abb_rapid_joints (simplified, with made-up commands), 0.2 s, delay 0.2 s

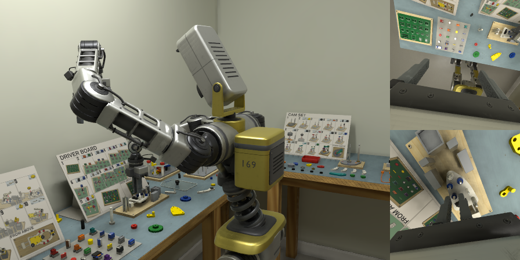R joints 85 18 -104 60 -87 75 147, 556 -119 68, 0 0 -100, -97 24 0, 17. L joints 134 44 -97 86 -58 115 -133, 403 236 463, 0 0 -100, 0 -100 0, 110. Torso joints 448. Base. Camera -470 1035 629, 52 -83 -19, -85 -52 -2
T_ROB_R: MoveAbsJ [85.2,17.6,-103.7,60.5,-86.7,74.6,146.7], v10, fine, tool0;
T_ROB_R: g_MoveTo 17.0;
T_ROB_L: MoveAbsJ [134.1,43.5,-96.9,85.7,-58.5,115.2,-132.6], v10, fine, tool0;
T_ROB_L: g_MoveTo 110.0;
Set_torso [447.6];
Set_base [0.0,0.0,0.0];

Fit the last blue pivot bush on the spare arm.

T_ROB_R: MoveAbsJ [90.7,27.5,-102.3,71.3,-85.3,78.3,151.2], v300, fine, tool0;
T_ROB_R: g_MoveTo 27.2;
T_ROB_L: MoveAbsJ [134.1,43.4,-96.9,85.7,-58.5,115.2,-132.5], v10, fine, tool0;
